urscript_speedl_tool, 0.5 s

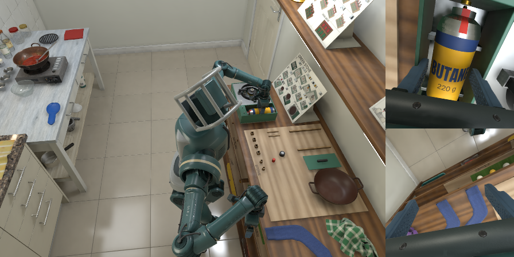R 209 1093 459, 0 100 0, 16 0 99, 110. L 431 1316 1311, 0 100 0, -11 0 99, 68. Base. Camera 1390, -1 75 66, 100 1 0

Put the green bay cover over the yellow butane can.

speedl(in_tool([0.000, 0.000, 0.000, 0.00, 0.00, 0.00]), a=5) # right
rq_move(0) # right
speedl(in_tool([-0.041, -0.059, -0.105, -0.01, -0.08, 0.11]), a=5) # left
rq_move(176) # left
set_base([0.000, 0.000, 0.000])
